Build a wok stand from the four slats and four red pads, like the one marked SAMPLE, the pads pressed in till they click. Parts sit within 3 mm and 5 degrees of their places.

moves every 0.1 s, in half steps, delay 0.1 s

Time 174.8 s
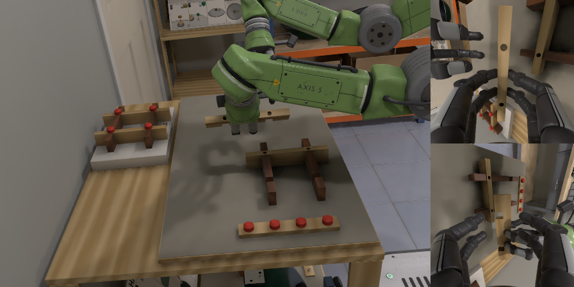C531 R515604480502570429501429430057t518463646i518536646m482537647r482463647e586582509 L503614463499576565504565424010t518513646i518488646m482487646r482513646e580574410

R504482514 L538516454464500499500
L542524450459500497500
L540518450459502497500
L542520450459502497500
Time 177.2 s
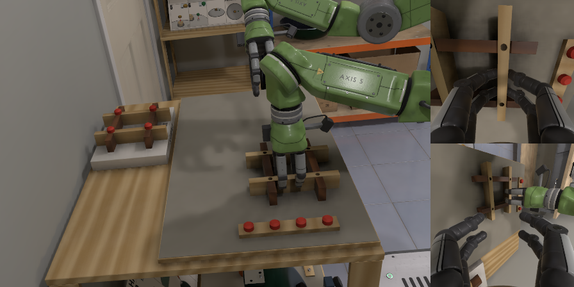C531 R515602482502570429501429430057t518463646i518537646m482537647r482463647e586579509 L523637436501600500504500400010t518513646i518488646m482488646r482513646e596582412

hold
R500500516 Lt500480490i500528485m500529485r500472485
R501500534e498480512 L504502497t500493497i500510496m500511496r500490496e500504500
R500498559 Lt500501500i500499500m500499500r500501500
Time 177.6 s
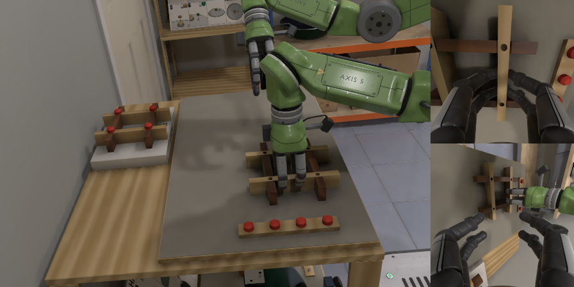C531 R515602485502571429501429430057t518463646i518537646m482537647r482463647e586578511 L523637436501600500504500400010t518513646i518487646m482487646r482513646e596582412

R500498573 Lt500501500r500501500
R501500566 Lt500502500i500499500m500499500r500501500
R500498546 L502498500t500502500i500499500m500499500r500502500
R501498522 L502486500t500506500i500494500m500494500r500507500
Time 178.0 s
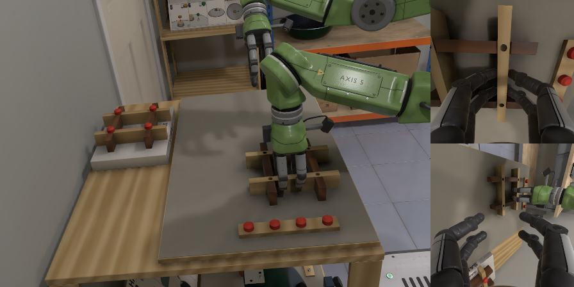C531 R515602498502570429501429430057t518463646i518537646m482537647r482463647e584572515 L523637436502600500504500400016t518516646i518485646m482485647r482516647e596582412

L500472498t500510501i500489500m500488500r500512500
L500456498t500508500m500490500r500509500
L500444498i500494500m500494500
L502448498t500501500
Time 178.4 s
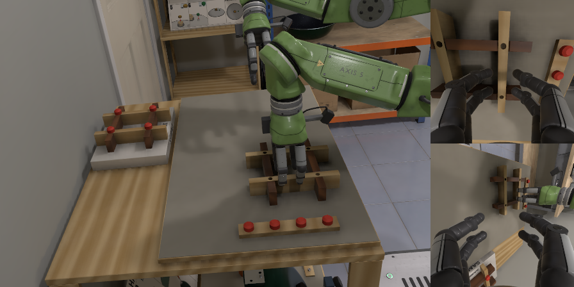C531 R515602499502570429501429430057t518463646i518537646m482537647r482463647e584571516 L523629436501600500504500400035t518525646i518475646m482474647r482526647e595579412

R502498500 L504464497
L504484497
L502494500
hold
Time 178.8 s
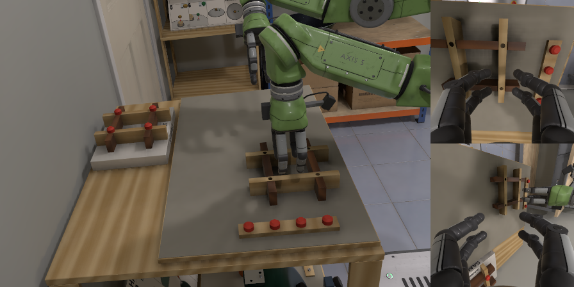C531 R514602500502570429501429430057t518463646i518537646m482537647r482463647e584571516 L523624436501600500504500400036t518526647i518474646m482474647r482526647e595576412

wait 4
R502498498
hold
hold
hold
Lt500503501i500497501m500498501r500502501
Lt500514504i500486504m500486503r500514503
Lt500531504i500469504m500469503r500531503
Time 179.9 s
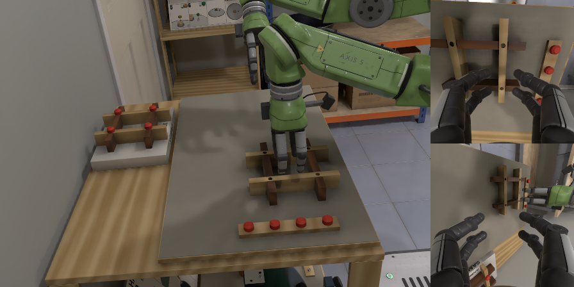C531 R514602499502570429501429430057t518463646i518537646m482537647r482463647e584571516 L523624436502600500504500400045t518530648i518470648m482470648r482530648e595576412

Lt500537500i500463500m500460500r500537500
Lt500530497i500466496m500466496r500534496
Lt500518496m500480496
Lt500511497
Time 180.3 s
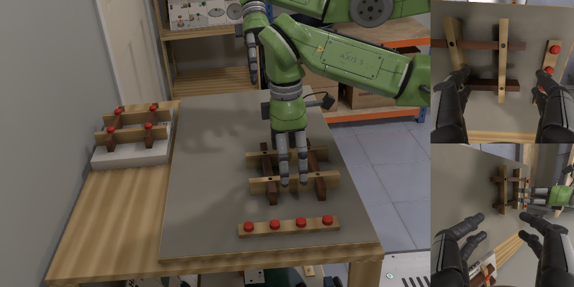C531 R514602499502570429501429430057t518463646i518537646m482537647r482463647e584571516 L523624436502600500504500400125t518570648i518429648m482429647r482571647e595576412

hold
Lr500501500
Lt500499500
L497500494500502500500t500490500i500505500m500506500r500494500
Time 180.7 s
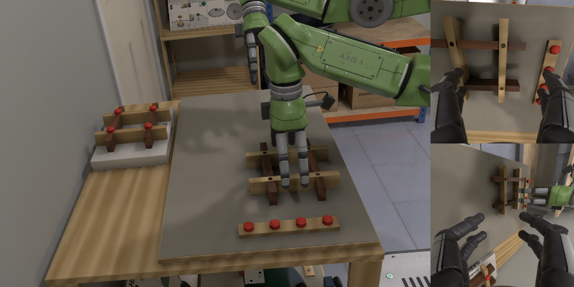C531 R514602499502570429501429430057t518463646i518537646m482537647r482463647e584571516 L523624436502600500504500400126t518575646i518426647m482426647r482574646e595576412

L490502485500504500500t500487500i500511500m500511500r500488500
L480504472500506500500t500488500i500511500m500511500r500488500
L468506460500510502500t500492500i500511500m500511500r500489500
L457508451500514502500t500494500i500511500m500511500r500489500
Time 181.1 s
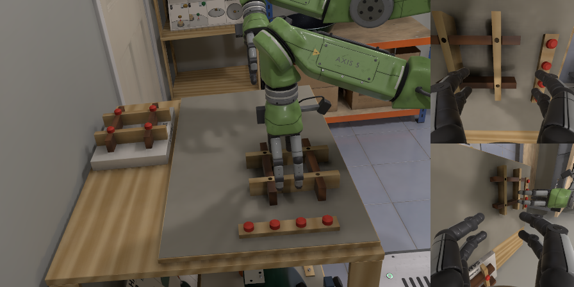C531 R514602499502570429501429430057t518463646i518537646m482537647r482463647e584571516 L520625432502600500501500400108t518561647i518438647m482438647r482562647e593576412

L453508448500516502500t500495500i500511500m500511500r500489500
L452510446500516500500t500495500i500511500m500511500r500489500
L454510446500516502500t500494500i500511498m500511498r500489497
L454512446498516502500t500492500i500511494m500511494r500489493
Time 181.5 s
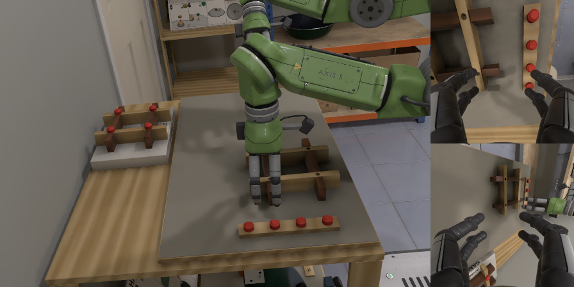C531 R514602499502571429501429429057t518463646i518537646m482537647r482463647e584571516 L509628420502600500488501401085t518553647i518453647m482453647r482546646e583577409

R504498497 L453510448498516502500t500492500i500512488m500512488r500488487
L455512452498514502500t500491497i500512486m500512486r500488487
L460514457500512502500t500491494i500511490m500511490r500489491
L471516468500508502500t500491490i500510495m500510495r500490496
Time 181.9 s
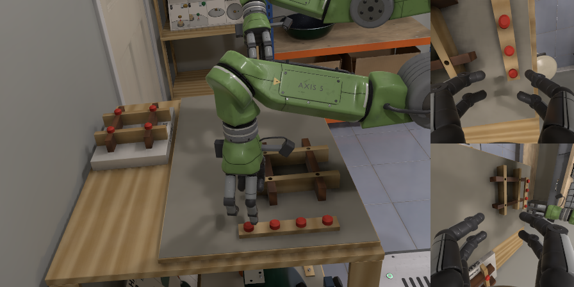C531 R514602499502571429501429429057t518463646i518537646m482537647r482463647e584571516 L499631410502600500478500403057t518542644i518469632m482469632r482530632e575576406

L483514480500506502500t500490487i500509498m500509498r500492498
L495510491t500490490i500506499m500506499r500494499
Lt500491495r500497500
Lt500493498
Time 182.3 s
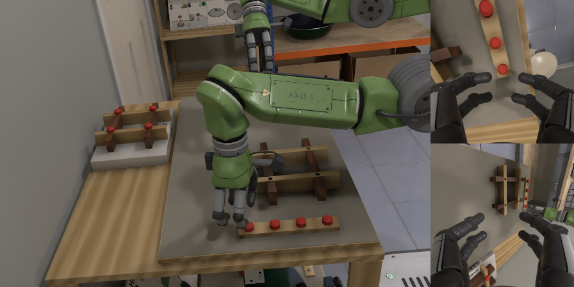C531 R514602499502571429501429429057t518463646i518537646m482537647r482463647e584571516 L496633407501600500475500403036t518529631i518477630m482477630r482522630e573576405

Lt500496500
Lt500500499i500505499m500505499r500495499
L502504500t500499500i500501500m500501500r500499500
L500514500498500502500t500496498i500505498m500505498r500495498
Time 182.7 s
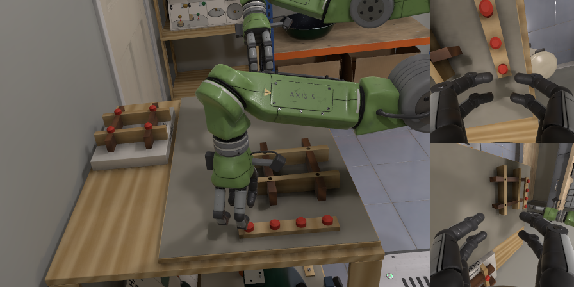C531 R514602499502570429501429430057t518463646i518537646m482537647r482463647e584571516 L496633407501600500475500403030t518526630i518480630m482480630r482520630e573576405

L500524500t500496500i500498500m500498500r500502500
L500534500i500498501m500498501
L500532500t500500501
L500524498
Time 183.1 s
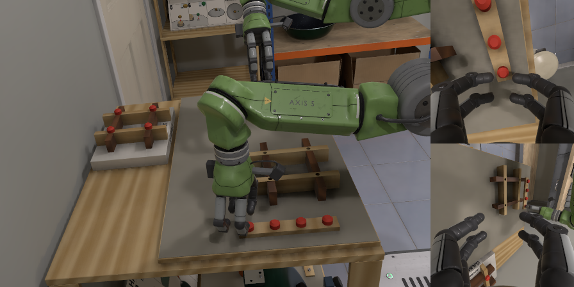C531 R515602499502571429501429429057t518463646i518537646m482537647r482463647e584571516 L496640407501600499475499403027t518522630i518479630m482479630r482521630e573578405

L502512498t500495500i500505500m500505500r500496500
L502506500500500502500t500494500
L504504499i500505500m500505500r500496500
Lt500497500i500504500m500504500r500496500
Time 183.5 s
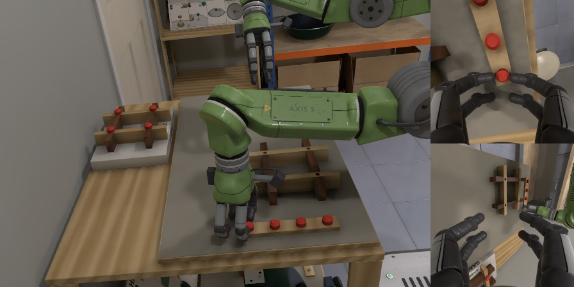C531 R514602499502571429501429430057t518463646i518537646m482537647r482463647e584571516 L496642407500600499475499403018t518517631i518483631m482483630r482518630e574579405

Lt500502500i500501500m500501500r500499500
Lt500500499i500504498m500503498r500497499
Lt500498498i500506497m500505497r500496498
hold
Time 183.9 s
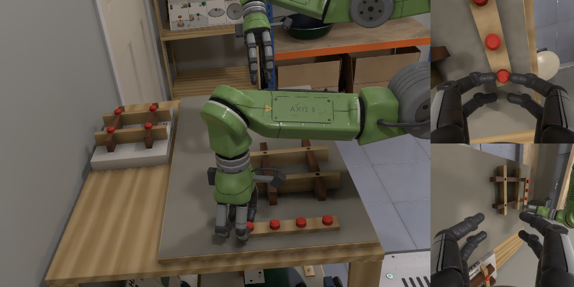C531 R514602499502570429501429430057t518463646i518537646m482537647r482463647e584571516 L496642407500600499475499403016t518517630i518485630m482487629r482514629e574579405

Lt500496499i500506498m500505499r500495499
L502496500t500495499
L502490500i500506498r500497499
L502478500
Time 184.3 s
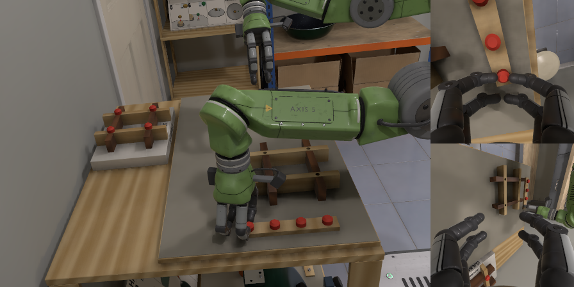C531 R514602499502570429501429430057t518463646i518537646m482537647r482463647e584571516 L496641407500600499475499403015t518516631i518485630m482491628r482510628e574579405

L502460502t500497498i500505498m500499500r500501500
L507448509m500498501r500502501
L517446522t500498499i500503499r500503502
L530456542m500497502r500503502
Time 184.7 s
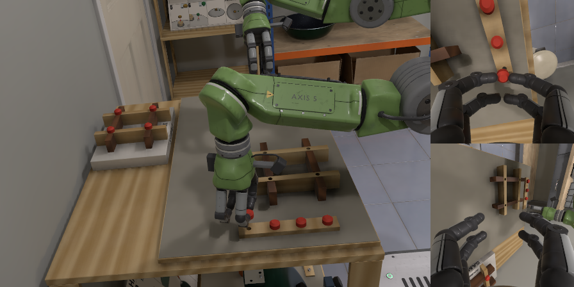C531 R514602499502570429501429430057t518463646i518537646m482537647r482463647e584571516 L497632409499600499475499403015t518516631i518485630m482490629r482511629e575576406

L545470564i500502499
L556484581t500498499i500502500
L561494591r500501500e538512529
L565500594t500499499m500499500
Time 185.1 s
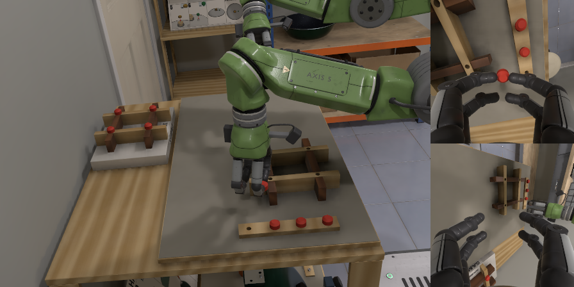C531 R515602499502570429501429430057t518463646i518537646m482537647r482463647e584571516 L506628423499600499475499403016t518516631i518485631m482488630r482513630e581577409

L568502596
L568504596501500496500t500499500r500501501
L566504596
L563504592t500498499i500503498m500501500r500499500
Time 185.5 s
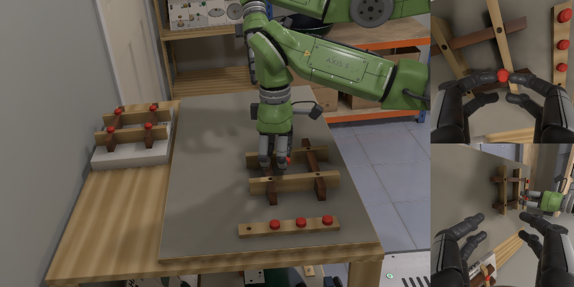C531 R515602499502570429501429430057t518463646i518537646m482537647r482463647e584571516 L521628445500600499475499403016t518517631i518485631m482487630r482514630e591578416

L563502590
L555506575r500499499
L542510555
L526514531
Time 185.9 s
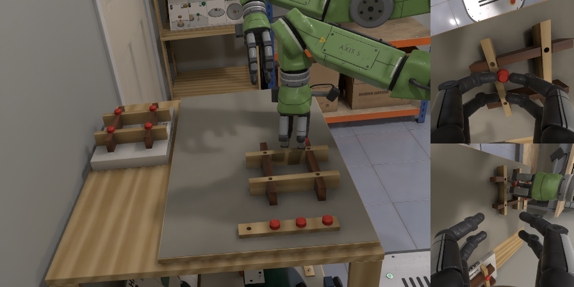C531 R515602499502570429501429430057t518463646i518537646m482537647r482463647e584571516 L531629460500600499475499403016t518517631i518485631m482488630r482513630e595578420

L512514513r500501500
L505510503
hold
hold
